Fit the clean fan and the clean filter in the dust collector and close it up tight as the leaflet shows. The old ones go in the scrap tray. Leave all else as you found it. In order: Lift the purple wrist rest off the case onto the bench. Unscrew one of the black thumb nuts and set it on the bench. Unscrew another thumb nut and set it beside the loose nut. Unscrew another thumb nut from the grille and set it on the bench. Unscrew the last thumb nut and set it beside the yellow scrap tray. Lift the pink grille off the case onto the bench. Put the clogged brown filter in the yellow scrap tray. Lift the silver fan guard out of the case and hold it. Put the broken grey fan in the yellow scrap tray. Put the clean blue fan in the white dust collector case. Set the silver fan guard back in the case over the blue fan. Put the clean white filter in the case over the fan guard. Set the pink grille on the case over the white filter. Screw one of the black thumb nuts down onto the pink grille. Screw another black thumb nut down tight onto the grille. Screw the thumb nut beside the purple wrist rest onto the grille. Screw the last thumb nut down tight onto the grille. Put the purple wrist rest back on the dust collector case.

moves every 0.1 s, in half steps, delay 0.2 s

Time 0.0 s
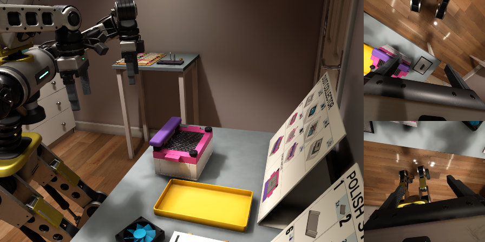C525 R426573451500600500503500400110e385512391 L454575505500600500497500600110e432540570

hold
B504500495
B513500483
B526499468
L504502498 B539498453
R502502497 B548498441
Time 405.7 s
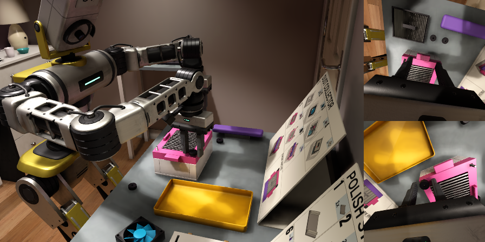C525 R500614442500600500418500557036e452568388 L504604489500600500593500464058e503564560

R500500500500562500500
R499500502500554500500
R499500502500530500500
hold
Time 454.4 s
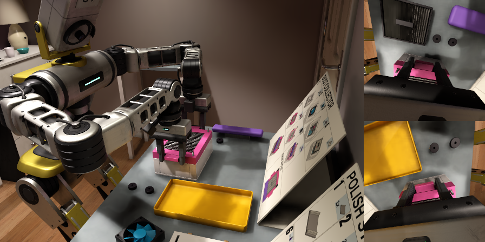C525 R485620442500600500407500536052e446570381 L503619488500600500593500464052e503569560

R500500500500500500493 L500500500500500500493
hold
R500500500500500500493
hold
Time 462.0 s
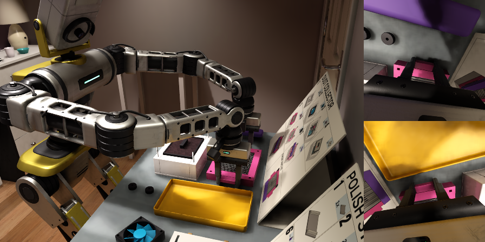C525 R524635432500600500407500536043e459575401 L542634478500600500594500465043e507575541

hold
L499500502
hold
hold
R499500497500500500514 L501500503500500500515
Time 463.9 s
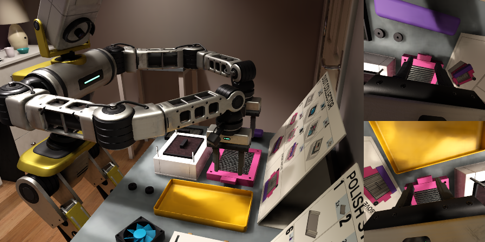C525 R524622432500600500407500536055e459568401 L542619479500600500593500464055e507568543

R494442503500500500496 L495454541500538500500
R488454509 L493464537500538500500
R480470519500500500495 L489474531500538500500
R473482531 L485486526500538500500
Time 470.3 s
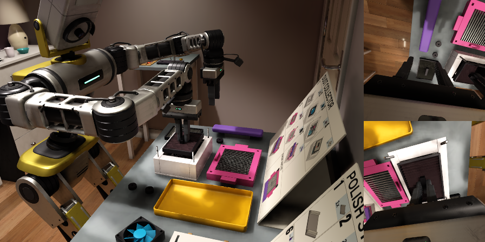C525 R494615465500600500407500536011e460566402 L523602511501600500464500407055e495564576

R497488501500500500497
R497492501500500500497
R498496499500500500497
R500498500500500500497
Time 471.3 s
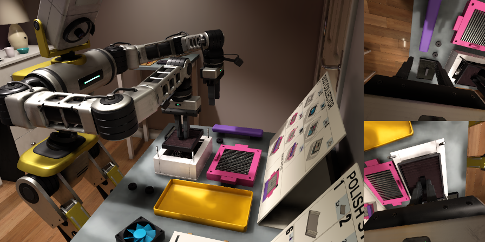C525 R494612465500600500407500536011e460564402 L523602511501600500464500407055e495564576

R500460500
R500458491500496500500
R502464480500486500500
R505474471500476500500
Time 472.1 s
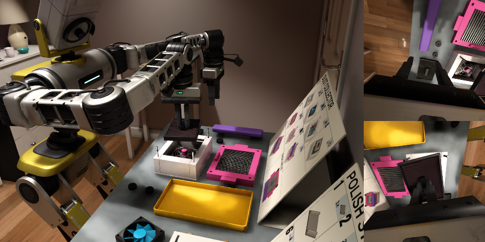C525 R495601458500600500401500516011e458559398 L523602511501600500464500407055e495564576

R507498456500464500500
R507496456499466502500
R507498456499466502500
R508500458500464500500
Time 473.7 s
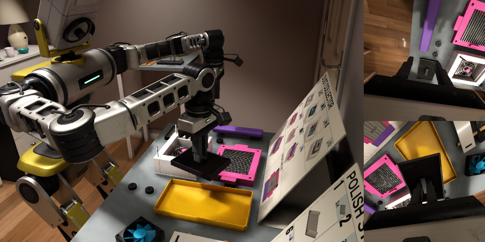C525 R506607420499600500439500421011e446564381 L523602511501600500464500407055e495564576

R535526458498464499500
R530536464500470500500
R518552476501482498500
R509560489499492497500
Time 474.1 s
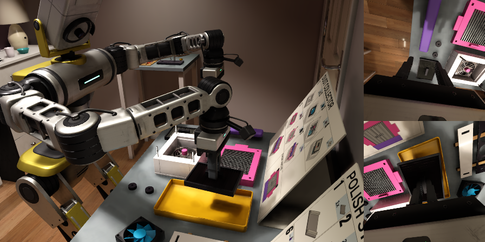C525 R513613410499600500461500408011e447566382 L523602511501600500464500407055e495564576

R501554494498496499500
R499544497
R500534500
R499522502
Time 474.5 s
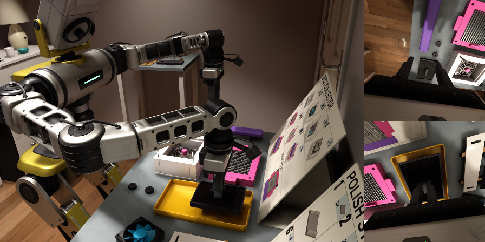C525 R515625408500600500468499405011e448571383 L523602511501600500464500407055e495564576

hold
hold
R500500500
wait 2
R500502500
R500504500
R500506500
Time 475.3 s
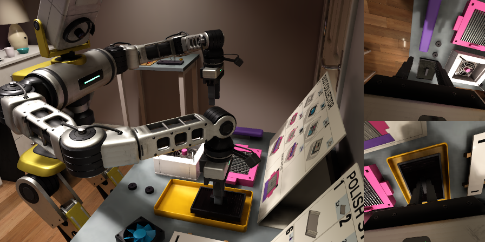C525 R515629408500600500467500405011e447573383 L523602511501600500464500407055e495564576

R500508500
R500510500
R500510500
R502510501
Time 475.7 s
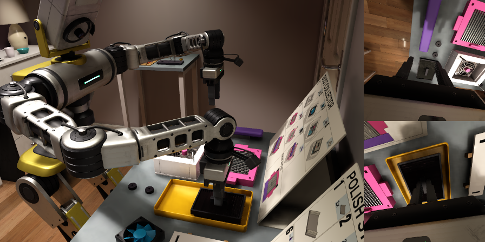C525 R515630408500600500467500405011e447574383 L523602511501600500464500407055e495564576

R502510501
R500500500
hold
hold
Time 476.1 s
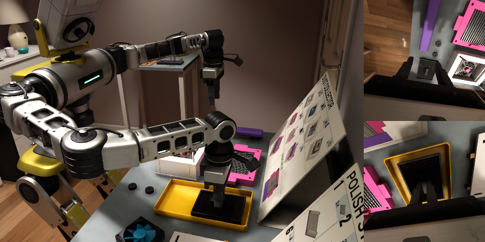C525 R515632408500600500467500405011e447575383 L522602511501600500464500407055e495564576

hold
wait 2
R500500500500500500519
hold
hold
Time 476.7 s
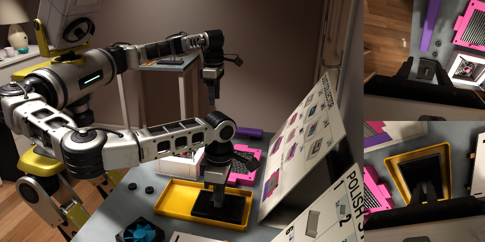C525 R515632408500600500467500405011e447575383 L523602511501600500464500407055e495564576

hold
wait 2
R502492501 L493500492500500500503
R500486500 L488498481500500500495
R498478499 L479498468
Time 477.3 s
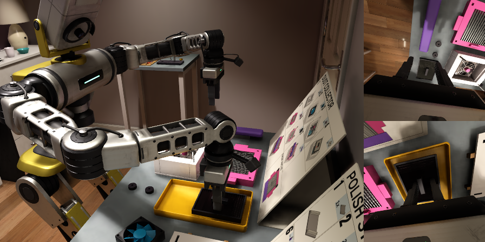C525 R515632408500600500467500405030e447575383 L523602511501600500464500407055e495564576

R499470497 L474498457500500500497
R499462497 L467498445
R497456498500500500505 L463498435500500500496
R490454501 L459500431
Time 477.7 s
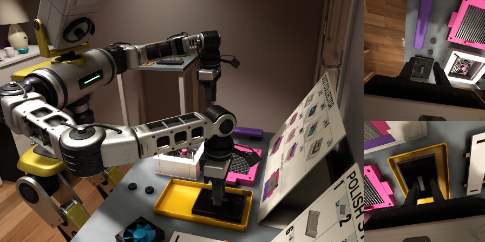C525 R515627408500600500467500405030e447572383 L518602504501600500464500407047e498563572

R485458503502500501508 L459500431500500500495
R475464504 L461500432
R467470506500502500511 L460500433499500502496
R459474507 L458502432
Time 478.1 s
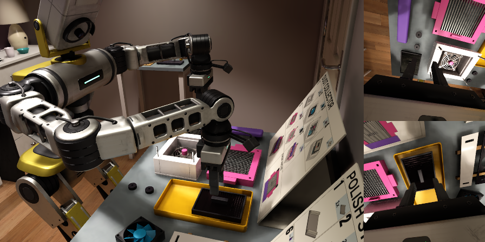C525 R513617408500600500467500405043e446568381 L510602490501600500464500407038e503563560

R456478505500502500511 L458502432
R455478502 L460504433
R457478503502502501512 L465508441
R457476503 L474524457e502502460
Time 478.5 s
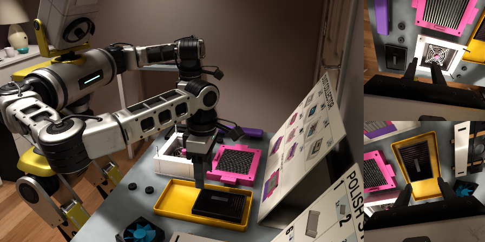C525 R505611409500600500466500406065e441566376 L501602475500600500464500407034e507562545

R457474503499502502507 L485540473500500500503
R461478503 L493548489
R469484501500502500504 L496550500498500499495
R476488502 L498542503
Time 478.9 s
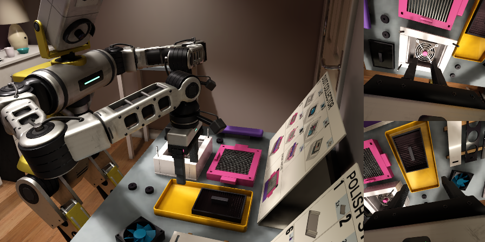C525 R495606410500600500465500406084e435565372 L495607465500600500464500407037e507563535

R484490505 L499532502
R492494502 L500516500
hold
L502500501
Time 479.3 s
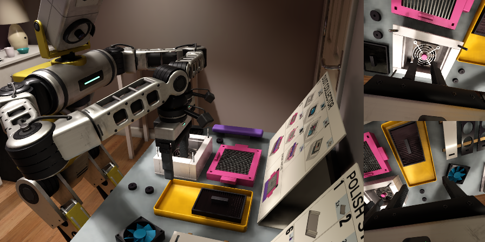C525 R490603410501600500464500407088e432564369 L494616465501600500464500407032e507568536

hold
L500500500
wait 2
L500502500
L501504498
L501508498502500501503
L500512500
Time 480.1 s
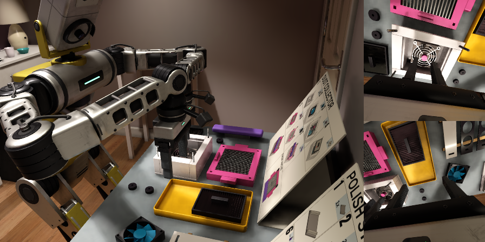C525 R489603410500600500464500407088e432564369 L494617465501600499464500407032e507568536

L499514502500500500494
L499514502
L498512499
L501512498
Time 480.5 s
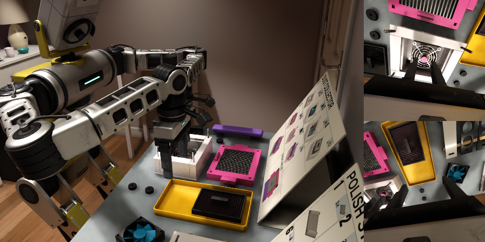C525 R489603410500600500464500407088e432564369 L494619465500600500464500407032e507569536

L500512500
L500510500
L500510500500500500503
L500512500
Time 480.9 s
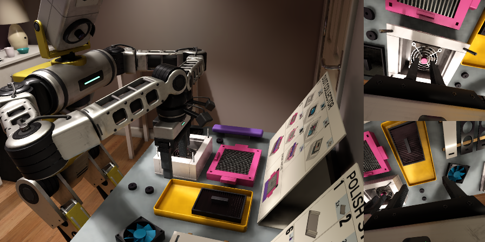C525 R489603410500600500464500407088e432564369 L494622465500600500464500407027e507571536

L500512500500500500495
L500512500
L498512499
L498510499
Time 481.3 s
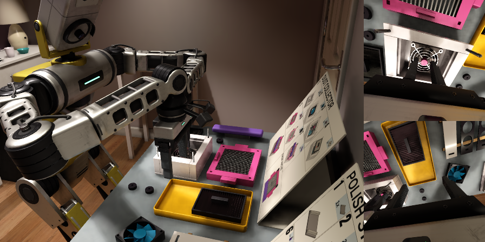C525 R489603411500600500464500407088e432564369 L494624465500600500464500407025e507572536

L500508500
L500506500
hold
hold
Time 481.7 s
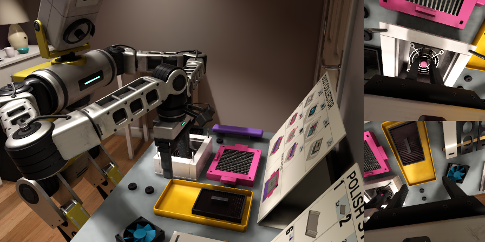C525 R489603410500600500464500407088e432564369 L494627465500600500464500407026e507573536

L500500500
hold
L500500500500500500494
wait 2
L500500500500500500494
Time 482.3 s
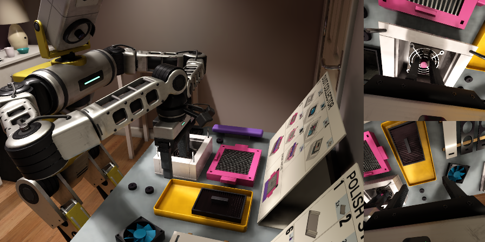C525 R489603410500600500464500407088e432564369 L494627465500600500464500407019e507573536

hold
L500500500500500500494
hold
L500500500500500500494
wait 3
L500498500
L502496501
L502492501
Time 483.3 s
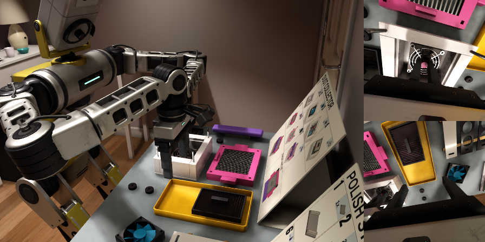C525 R489603410500600500464500407088e432564369 L494627465500600500465500407016e507573536

L500490500
L500490500
L500490500
L500490500
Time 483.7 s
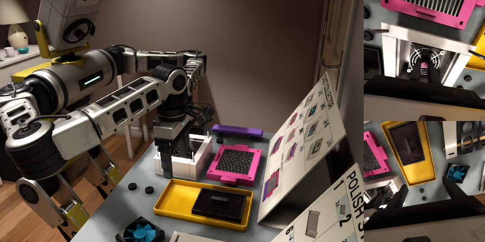C525 R489603411500600500464500407088e432564369 L494626465500600500465500406016e507573536

L500492500
L500496500
L498498499
hold
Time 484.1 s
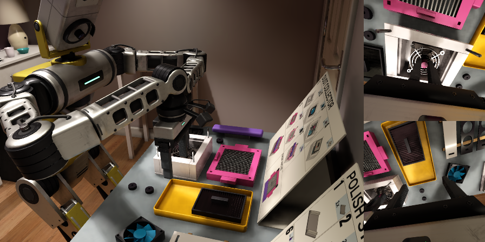C525 R489603410500600500464500407088e432564369 L494624465501600500464500407016e507572536

hold
hold
L501488503
L501474503
L501460503
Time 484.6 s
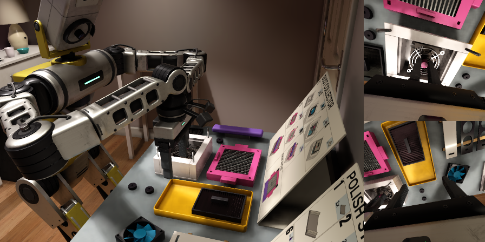C525 R489603411500600500464500407088e432564369 L494623465501600500464500407016e507572536

L503450502
L503438502
L504432505
L511446520
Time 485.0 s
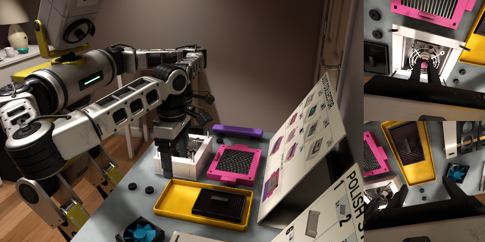C525 R489603410500600500464500407088e432564369 L494615465501600500464500407016e507568536

L522468538
R500500500 L532484553
L538496563
L539502568
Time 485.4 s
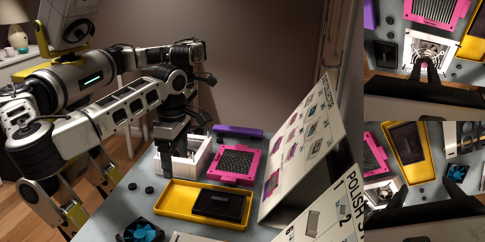C525 R489603410500600500464500407088e432564369 L497604470501600500465500407016e507562540

L537502569
L538502567
L536500566502500501500
L537500565
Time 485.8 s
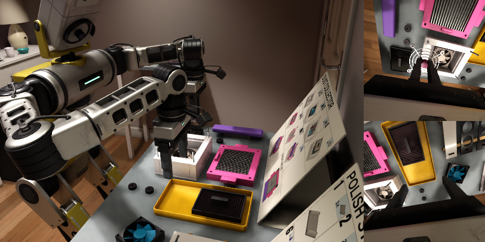C525 R489603410500600500464500407088e432564369 L505603484500600500465500407016e505563555

L534500561
L531500555500502500500e478496547
L526500547
L520500537500500500500
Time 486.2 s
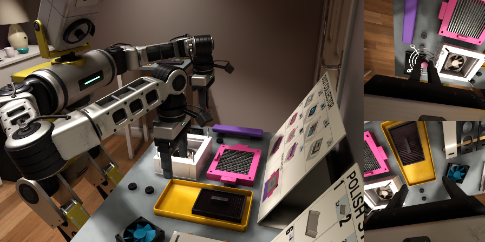C525 R489603410500600500464500407088e432564369 L512603496500600500464500407016e500564567

L516500525
L509498512
hold
hold
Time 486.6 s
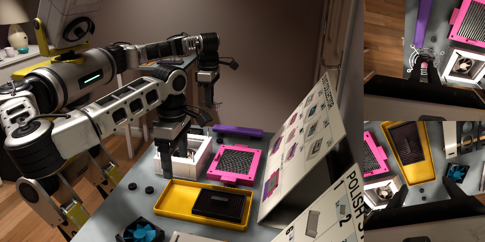C525 R489603410500600500464500407088e432563369 L518603506500600500464500407016e497564574

R500500512 L500500500
R501500526
R503500539
R505500549
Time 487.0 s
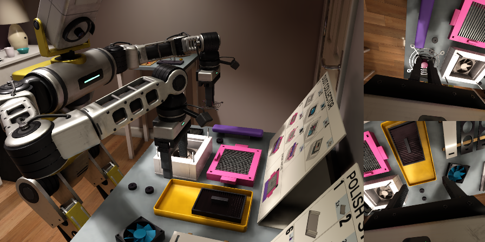C525 R489603411500600500464500407088e432563369 L518603507500600500464500407016e497564574

R507500561
R506502570
R506504575
R504504578
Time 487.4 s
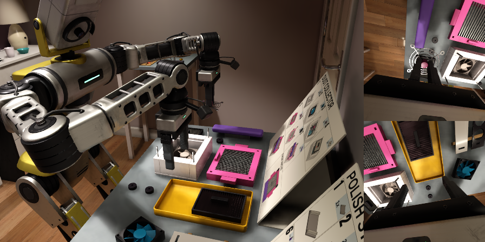C525 R490603422500600500464500407088e438563374 L518603507500600500464500407016e497564574

R503504580
R500502581
R501500579
R504500578
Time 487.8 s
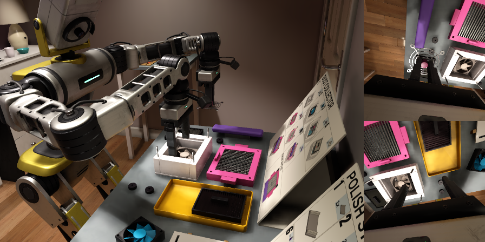C525 R491604437500600500464500407088e448563383 L518603507500600500464500407016e497564574

R504504574
R504512566
R506532554
R510550540
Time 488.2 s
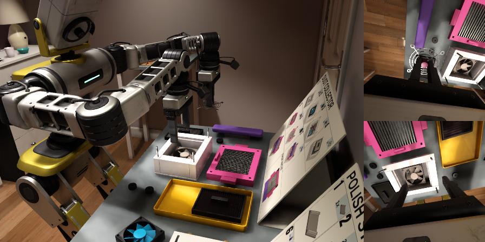C525 R492604454500600500464500407088e456562394 L518603507500600500464500407016e497564574

R506556522
R502552508
R500542500
R500530500
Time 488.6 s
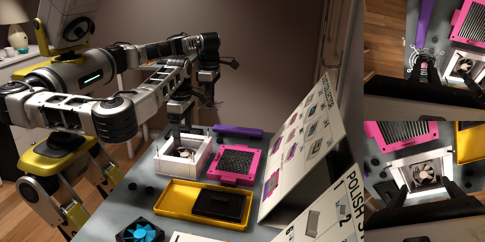C525 R494613465500600500464500407088e460566401 L518603507500600500464500407016e497564574

R500516500
hold
hold
R500500500500500500503
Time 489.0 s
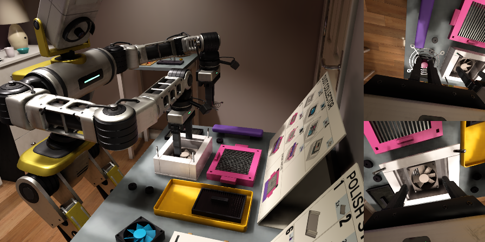C525 R494620465500600500464500407088e460570401 L518603507500600500464500407016e497564574

R500502500
R500506500500500500496
R501508498
R501510498
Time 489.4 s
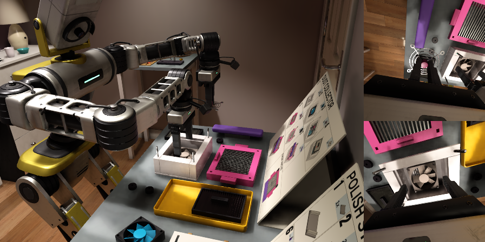C525 R494621465500600500464500407091e459570401 L518603507500600500464500407016e497564574

R501512498
R498512499
R498512499
R499512502499498502503
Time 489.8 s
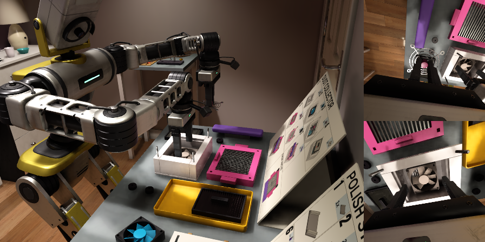C525 R494623465500600500464500407087e459571401 L518603507500600500464500407016e497564574

R499512502
R500510500500500500500
R503510499501500498496
R502512501
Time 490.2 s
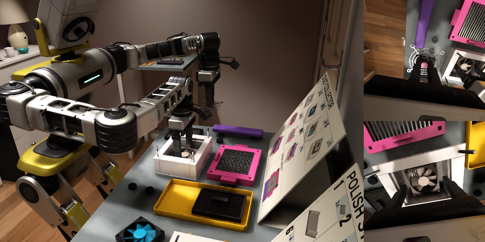C525 R494625465499600500465499406090e459572402 L518603507500600500464500407016e497564574

R500512500
R500512500
R500512500
R499510502
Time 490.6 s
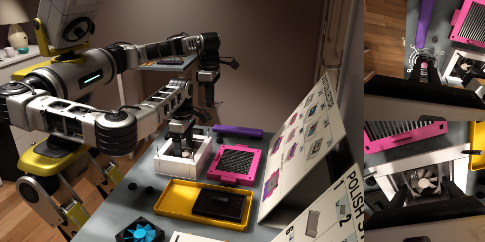C525 R494628465500600500465500406086e459574401 L518603507500600500464500407016e497564574

R500508500
R502504501
hold
hold
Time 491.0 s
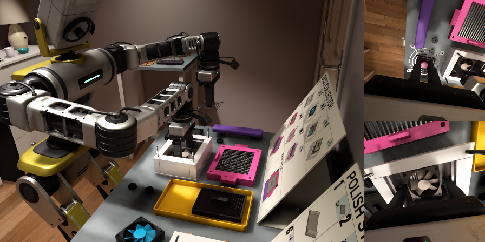C525 R494630465500600500465500406086e459575401 L518603507500600500464500407016e497564574

R500500500500500500494
hold
R500500500500500500494
hold
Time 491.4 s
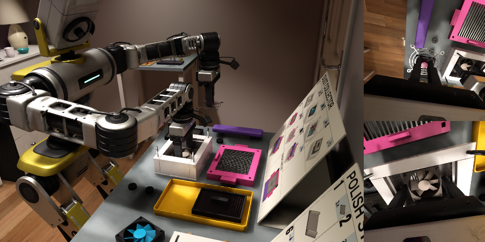C525 R494630465500600500465500406080e459575402 L518603507500600500464500407016e497564574

R500500500500500500494
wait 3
R500498500
R500494500
R497490501
R497488501
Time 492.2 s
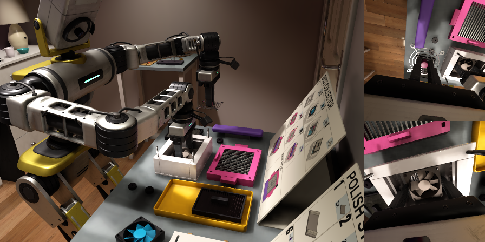C525 R494630465500600500465500406079e459575402 L518603507500600500464500407016e497564574

R499488502
R499488502
R499488502
R498488499
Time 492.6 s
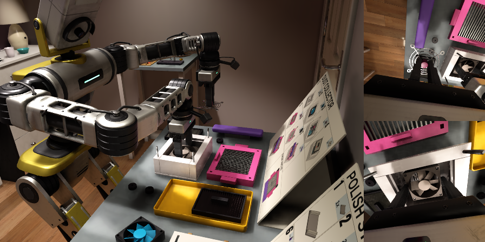C525 R494628465500600500465500406079e459574402 L518603507500600500464500407016e497564574

R498488499
R500488500
R500486500
R500486500
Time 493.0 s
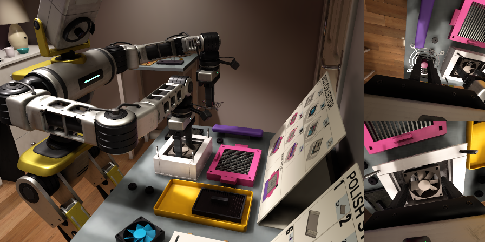C525 R494625465500600500465500406079e459572401 L518603507500600500464500407016e497564574

R499486497
R501486498
R501488498
R502490501
